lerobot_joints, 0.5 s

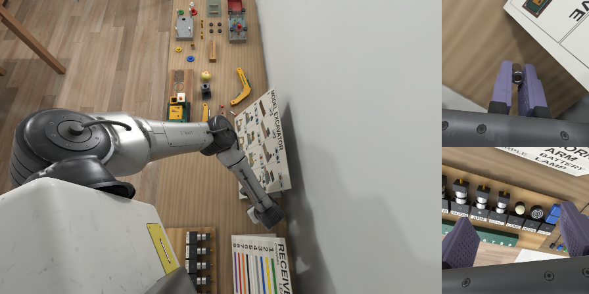R joints -58 2 0 142 0 -86 1, 60 -240 210, -2 -1 -100, 2 -100 1, 94. L joints 43 10 -103 78 44 -78 -3, 341 33 65, -1 24 -97, 100 5 0, 12. Torso joints 613. Base. Head 61 69. Camera 187 49 936, 18 31 -93, 87 -49 0
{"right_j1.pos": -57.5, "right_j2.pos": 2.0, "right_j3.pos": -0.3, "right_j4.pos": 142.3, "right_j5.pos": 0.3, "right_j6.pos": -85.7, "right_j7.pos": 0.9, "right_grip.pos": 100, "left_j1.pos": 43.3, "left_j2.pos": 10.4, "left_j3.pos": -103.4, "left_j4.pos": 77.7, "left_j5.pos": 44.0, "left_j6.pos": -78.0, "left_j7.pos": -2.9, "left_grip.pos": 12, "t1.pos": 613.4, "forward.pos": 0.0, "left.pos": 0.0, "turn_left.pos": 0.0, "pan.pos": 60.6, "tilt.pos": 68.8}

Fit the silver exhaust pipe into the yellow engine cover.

{"right_j1.pos": -57.5, "right_j2.pos": 1.9, "right_j3.pos": -0.4, "right_j4.pos": 142.2, "right_j5.pos": 0.2, "right_j6.pos": -85.6, "right_j7.pos": 0.9, "right_grip.pos": 100, "left_j1.pos": 42.9, "left_j2.pos": 20.9, "left_j3.pos": -105.1, "left_j4.pos": 99.2, "left_j5.pos": 40.5, "left_j6.pos": -85.4, "left_j7.pos": 7.0, "left_grip.pos": 0, "t1.pos": 613.8, "forward.pos": 0.1, "left.pos": 0.0, "turn_left.pos": 0.0, "pan.pos": 60.5, "tilt.pos": 68.8}
